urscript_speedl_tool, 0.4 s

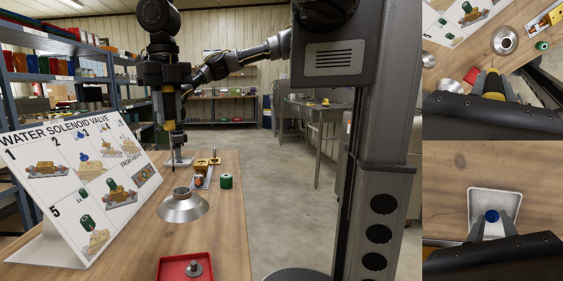R -160 313 974, 0 100 0, -25 0 97, 35. L -97 65 504, 2 100 -1, 82 -1 58, 29. Camera 336, -1 23 97, 100 3 0

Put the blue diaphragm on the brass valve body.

speedl(in_tool([0.001, 0.000, -0.002, 0.00, 0.00, 0.00]), a=5) # right
rq_move(254) # right
speedl(in_tool([0.000, 0.000, 0.000, 0.00, 0.00, 0.00]), a=5) # left
rq_move(254) # left
